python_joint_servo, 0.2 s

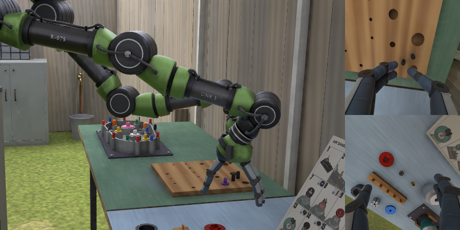R joints 3 73 3 11 -114 18, 708 -237 133, 0 -1 -100, 94 -34 0, 126, tips 0 -75 146, 12 74 147, -12 74 147. L joints -4 37 68 -15 -73 -155, 725 199 97, -9 -2 -100, 93 35 -9, 20, tips 0 19 145, 12 -18 147, -12 -18 146. Torso joints 655. Base. Camera 668 -1392 567, -10 97 -20, 99 11 3
right.servo_j([0.056, 1.269, 0.048, 0.197, -1.985, 0.308])
right.gripper.move(0.126)
right.move_thumb(0.000, -0.075, 0.146)
right.move_index(0.012, 0.074, 0.147)
right.move_middle(-0.012, 0.074, 0.147)
left.servo_j([-0.070, 0.639, 1.186, -0.256, -1.266, -2.713])
left.gripper.move(0.020)
left.move_thumb(0.000, 0.019, 0.145)
left.move_index(0.012, -0.018, 0.147)
left.move_middle(-0.012, -0.018, 0.146)
torso.move(0.655)
base.move(0.000, 0.000, 0.000)

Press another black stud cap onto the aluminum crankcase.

right.servo_j([0.056, 1.270, 0.047, 0.197, -1.985, 0.308])
left.servo_j([-0.075, 0.640, 1.137, -0.259, -1.219, -2.705])
left.gripper.move(0.019)
